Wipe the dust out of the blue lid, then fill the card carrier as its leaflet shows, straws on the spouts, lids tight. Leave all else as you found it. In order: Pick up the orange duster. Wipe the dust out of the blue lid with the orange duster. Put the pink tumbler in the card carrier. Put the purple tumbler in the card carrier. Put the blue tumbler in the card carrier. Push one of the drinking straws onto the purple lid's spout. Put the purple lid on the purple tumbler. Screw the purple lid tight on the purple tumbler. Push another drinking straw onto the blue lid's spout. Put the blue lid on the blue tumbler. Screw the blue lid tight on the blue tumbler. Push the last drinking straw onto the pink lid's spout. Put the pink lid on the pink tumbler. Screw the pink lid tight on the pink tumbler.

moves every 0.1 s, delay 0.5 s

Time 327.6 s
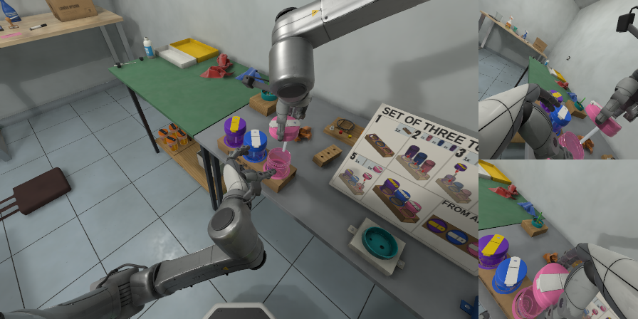C549 R533589359500600500551500586076t511505634i526597635m508597636r489547560e587489311 L514604341568529567570500428085t510500634i526398636m507399636r489457571e429637265

R499527499t500525498m499487499 L510532509
R499522498t500525498 L508526507
R500515498t500525498 L505518504e500500501
R500507498t500525498 L503509501
Rt500525498
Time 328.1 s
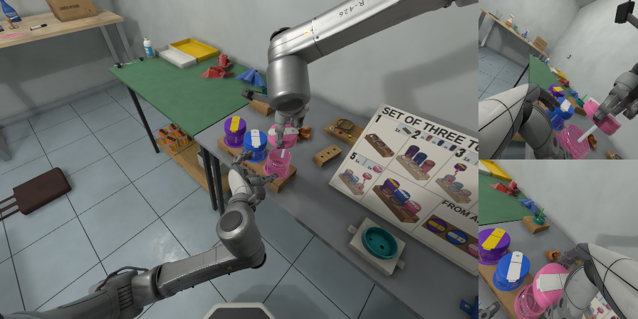C549 R533599359500600500551500586076t511505634i526597635m508597636r489547560e584494316 L518616345568529567570500429085t510500634i526398636m507399636r489457571e429638264

Rt500525498
Rt500525498
R500500500t500525498
R502503502496500502500t500525498 L500499500
R504507505491500505500t500525498 L501500502
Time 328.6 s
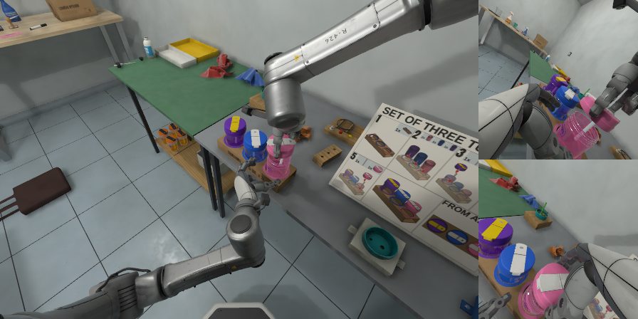C549 R533606359500600500551500586076t511505634i526597635m507597636r489547560e582498318 L520624347568529567570500428085t510500634i526398636m507399636r489457571e430638263

R505511506489500506500t500525498 L504501504
R505512506490500506500t500525498 L506502505
R503510502494500504500t500525498 L507502506
R500507498t500525498 L507502506
R496504495500500500500t500525498 L507501506
R495501493t500525498 L506502506
